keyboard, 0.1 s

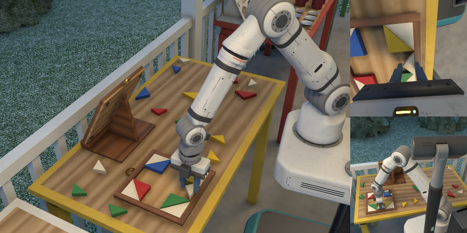R 38 911 854, 0 100 0, 88 0 -47, 33. Base. Camera 960, 0 60 80, 100 1 0

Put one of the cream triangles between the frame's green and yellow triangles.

> d1 f2 w1 x4
